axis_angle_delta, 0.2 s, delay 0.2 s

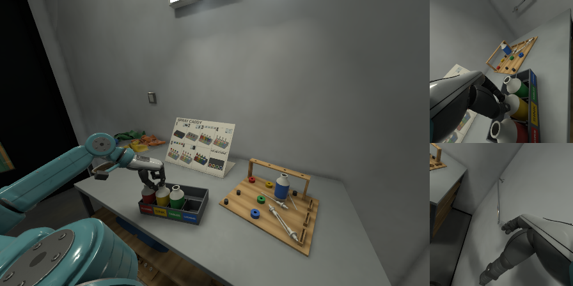R 333 -413 311, 0 0 -100, 100 0 0, 96, tips 15 -12 123, 21 106 124, 4 106 125. L 259 547 122, 16 -1 -99, -97 17 -16, 0, tips 16 -38 124, 17 -53 125, 6 -45 63. Base. Head 55 21. Camera 178 76 452, 53 77 -35, 82 -57 0

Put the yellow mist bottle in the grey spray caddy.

right position: 0.0 0.0 0.0; thumb: 0.0 0.0 0.0; index: 0.0 0.0 0.0; middle: 0.0 0.0 0.0
left position: 0.0 0.0 0.7; thumb: 0.0 0.1 0.0; index: -0.1 -0.1 0.0; middle: 0.0 0.1 0.1
base: 0.0 0.0 0.0
head: -0.1 0.0
